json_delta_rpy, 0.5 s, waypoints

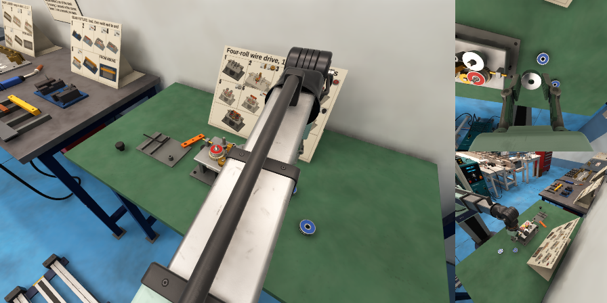R 726 68 146, 0 0 -100, 27 -96 0, 39. Base. Camera 343 -3 546, 58 37 -72, 52 -85 -2

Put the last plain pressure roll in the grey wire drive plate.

{"arm": {"position": {"x": 1.5, "y": 123.0, "z": 25.2}, "rotation": {"roll": 0.4, "pitch": 0.2, "yaw": 13.7}, "grip": 0.01}}
